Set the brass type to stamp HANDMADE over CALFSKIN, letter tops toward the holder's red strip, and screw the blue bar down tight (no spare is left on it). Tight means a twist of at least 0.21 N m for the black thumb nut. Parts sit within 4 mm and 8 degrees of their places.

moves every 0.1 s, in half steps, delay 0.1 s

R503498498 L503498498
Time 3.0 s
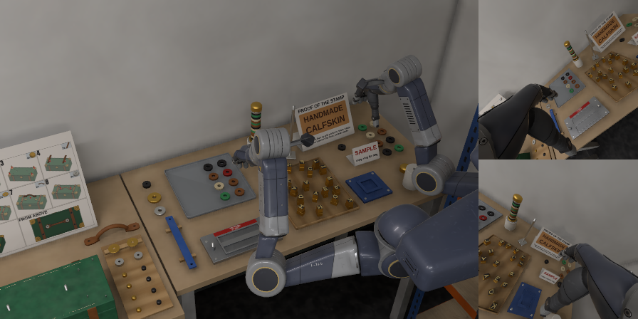C542 R590762598500600500465500594096t515488623i521606624m504606625r487607622l472604602e631775545 L511760524500600500535500406096t515512623i521394624m504394625r487393622l472396602e516775460

R503496498 L503494498
R503486498e500488500 L502486499e500488500
R503474500e500474500 L503474500e501476502
R504464499e500464500 L504464499e501466502
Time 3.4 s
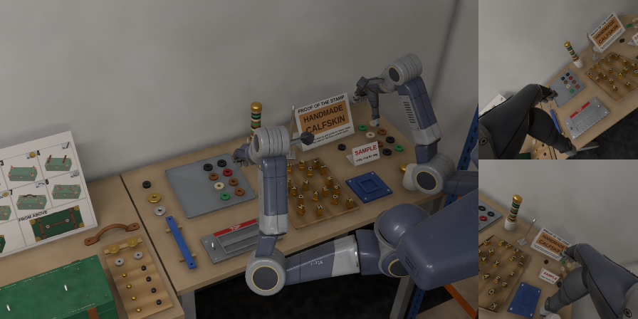C542 R590760598500600500465500594096t515488623i521606624m504606625r487607622l472604602e631774545 L510758524500600500535500406096t515512623i521394624m504394625r487393622l472396602e516774460

R503456498e500458500 L505454496e500458503
R503446498e498448501 L503446498e498450504
R503446498e498448501 L503446500e498450504
R503454498e500456500 L504454499e498456501
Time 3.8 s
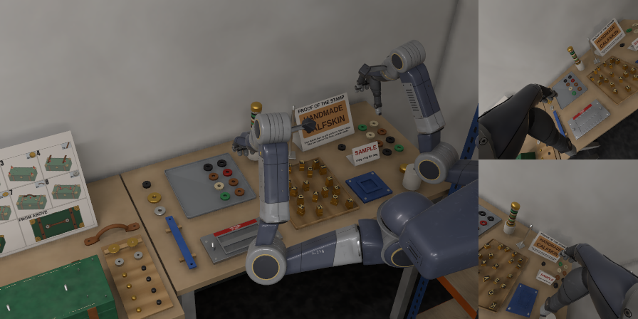C542 R590749598500600500465500594096t515488623i521606624m504606625r487607622l472604602e630764545 L511748524500600500535500406096t515512623i521394624m504394625r487393622l472396602e516764461

R503462500e500462500 L503460498e500462500
R503460500e501462502 L502460499e500462500
R503460498e501462502 L502460499e501464502
R503460498e500460500 L503460498e501462502
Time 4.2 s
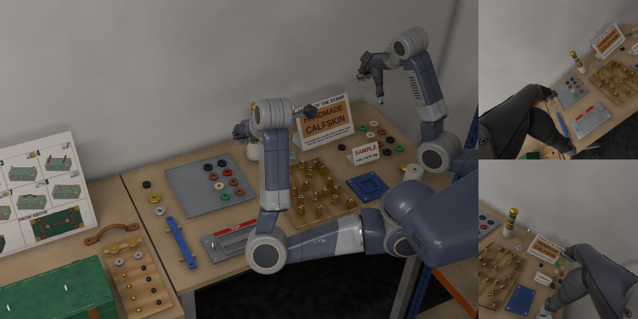C542 R590741598500600500465500594096t515488623i521606624m504606625r487607622l472604602e630755545 L510739524500600500535500406096t515512623i521394624m504394625r487393622l472396602e516755461

R503458498e500460500 L504458499e500460500
R503460498e500462500 L504460499e500462500
R504464499e500464500 L503462498e500466500
R504464499e500464500 L503462498e501466502
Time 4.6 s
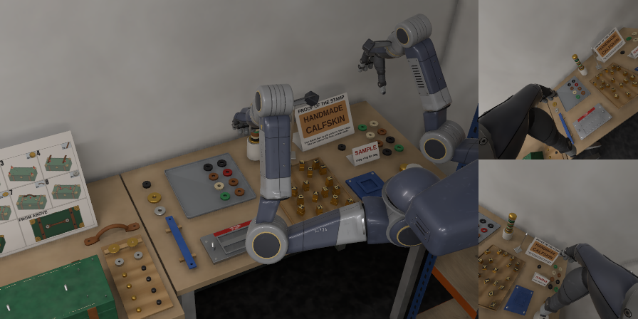C542 R590732598500600500465500594096t515488623i521606624m504606625r487607622l472604602e630746545 L511731524500600500535500406096t515512623i521394624m504394625r487393622l472396602e516746461

R503462498e500462500 L503462498e501464502
R503460498e500460500 L504460499e500462500
R503460498e500460500 L504460499e500462500
R503458498e500460500 L503458498e500460500
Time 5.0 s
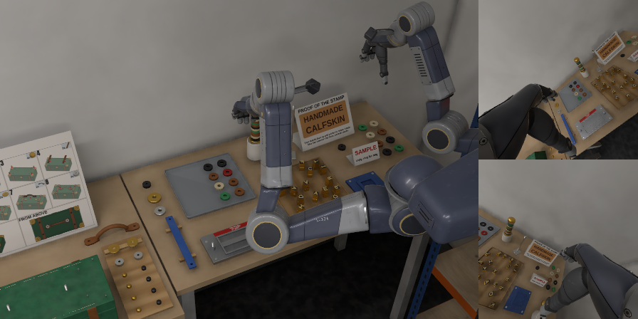C542 R590724598500600500465500594096t515488623i521606624m504606625r487607622l472604602e630738545 L511722524500600500535500406096t515512623i521394624m504394625r487393622l472396602e516738461

R503464500e500462500 L503462498e500464500
R503472500e502472499 L503472498e502472499
R503486498e502484499 L502484499e503486498
R503494498
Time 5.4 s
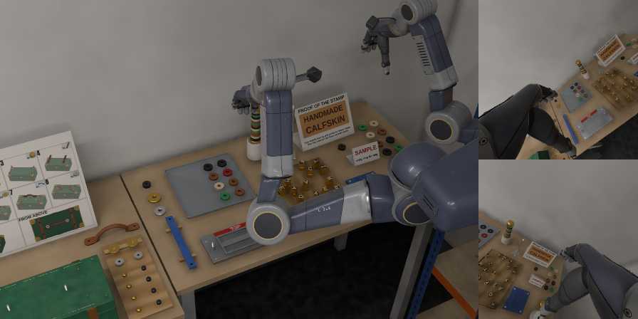C542 R590717598500600500465500594096t515488623i521606624m504606625r487607622l472604602e630731545 L511716524500600500535500406096t515512623i521394624m504394625r487393622l472396602e516731460

L504498499
L504498499
hold
hold
L504498499
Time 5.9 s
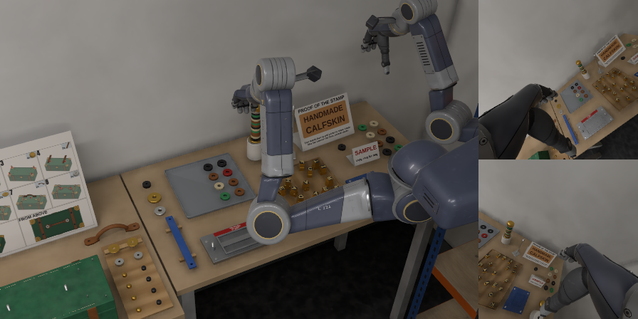C542 R590717598500600500465500594096t515488623i521606624m504606625r487607622l472604602e631730545 L511716524500600500535500406096t515512623i521394624m504394625r487393622l472396602e516730460

L507508502500506503500
L512524509495516506500e502504486
L518542514492528509500e503508475
L525560516492538509500e507514470
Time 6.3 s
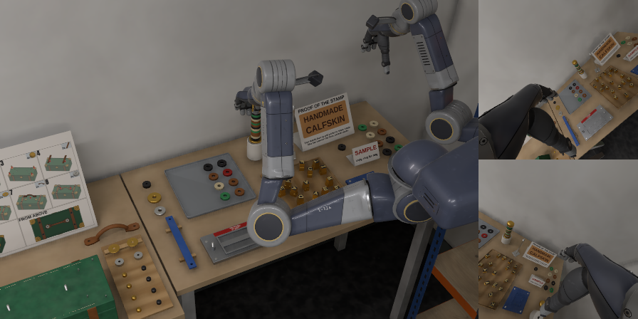C542 R590717598500600500465500594096t515488623i521606624m504606625r487607622l472604602e631730545 L512719525497600497527498404096t515512623i521394624m504394625r487393622l472396602e517731459

L535576519492546506500e509518466
L545588519492552503500e511518462
L555594516494554499500e513520457
L564596511499552496500e516520458
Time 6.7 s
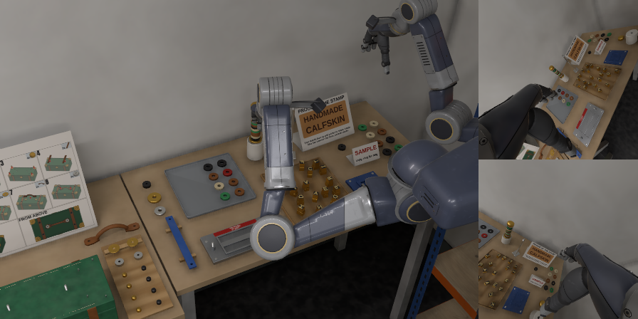C542 R590717598500600500465500594096t515488623i521606624m504606625r487607622l472604602e631730545 L519737529491599493492492401096t515512623i521394624m504394625r487393622l472396602e518734451

L570590507502548493500e516520462
L570578502504544489500e515516466
L562564498506536488500e514516472
L552546496507526490500e513516477
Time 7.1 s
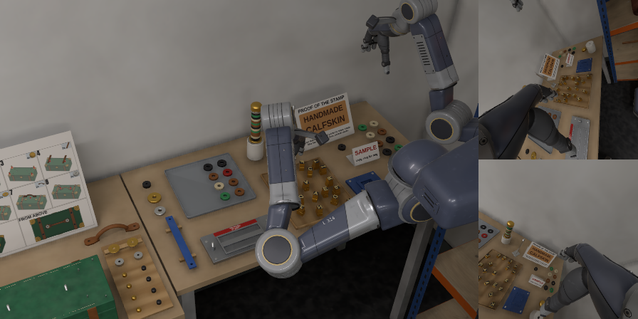C542 R590717598500600500465500594096t515488623i521606624m504606625r487607622l472604602e631730545 L533756531495600497457495410096t515512623i521394624m504394625r487393622l472396602e522738443

L538528496506516491500e509510488
L519512498e504504495
L507502500
hold
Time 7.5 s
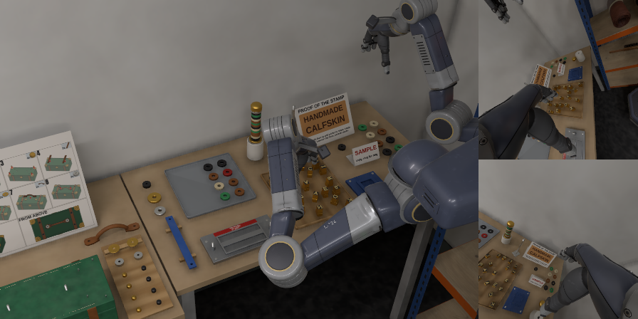C542 R590717598500600500465500594096t515488623i521606624m504606625r487607622l472604602e631730545 L540762531500600500449500414096t515512623i521394624m504394625r487393622l472396602e524740439

hold
hold
hold
L503498498
L505498496
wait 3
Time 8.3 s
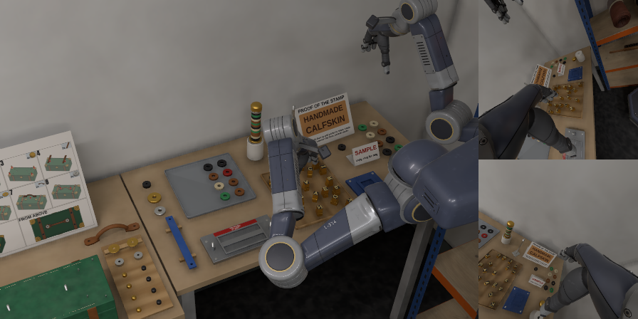C542 R590717598500600500465500594096t515488623i521606624m504606625r487607622l472604602e631730545 L540761531500600500449500414096t515512623i521394624m504394625r487393622l472396602e524740439

B501502500
B503508498
L502498499 B507517497
B510526495
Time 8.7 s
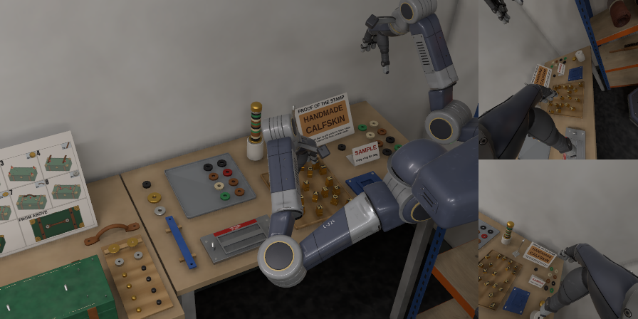C542 R589717598500600500465500594096t515488623i521606624m504606625r487607622l472604602e629730545 L539761531500600500448500414096t515512623i521394624m504394625r487393622l472396602e522740440

B514535494
B517542492
B519547491
B521552490
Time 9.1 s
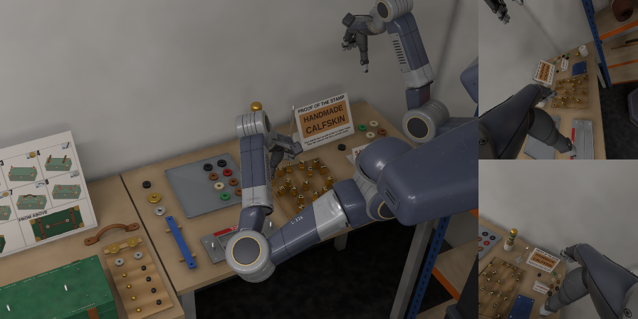C542 R574717600500600500467500594096t515488623i521606624m504606625r487607622l472604602e616730546 L522761534500600500447500415096t515512623i521394624m504394625r487393622l472396602e507740442

B522556489
B523557489
B523558489
B523557489
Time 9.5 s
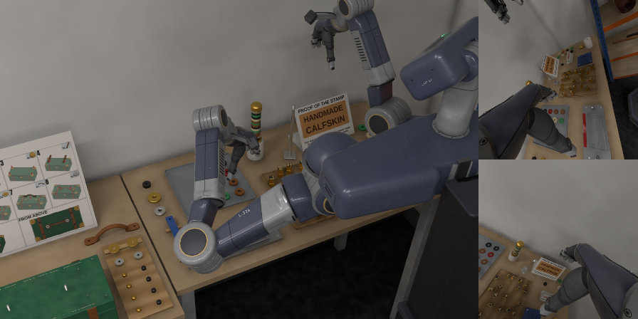C542 R552717603500600500470500596096t515488623i521606624m504606625r487607622l472604602e593730547 L498761539500600500444500417096t515512623i521394624m504394625r487393622l472396602e480740447

B522555489
B521551490
B519546491
B516540493
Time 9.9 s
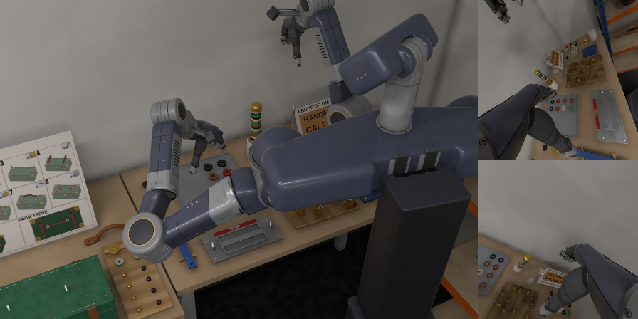C542 R531717607500600500473500596096t515488623i521606624m504606625r487607622l472604602e570730550 L475761544500600500441500419096t515512623i521394624m504394625r487393622l472396602e454740454

B512533494
B509524495
B506515497
B503507499
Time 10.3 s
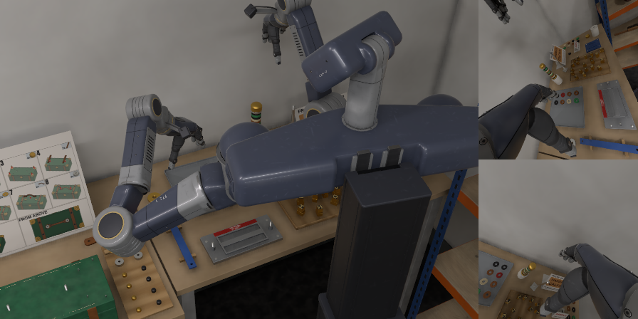C542 R519717609501600500475500597096t515488623i521606624m504606625r487607622l472604602e556730552 L462762547501600500440500420096t515512623i521394624m504394625r487393622l472396602e438740458

hold
hold
hold
hold
